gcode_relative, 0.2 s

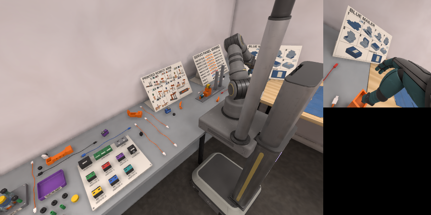R 225 -543 168, 16 -26 -95, -31 -93 20, 65, tips 12 1 104, 20 78 105, 5 78 105. Base. Camera -232 697 785, 65 -43 -62, -62 -78 -11

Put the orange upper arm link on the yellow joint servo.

G91 G1 X-1.2 Y4.8 Z-7.1 A4.3 B3.0 C-4.4 S64.8
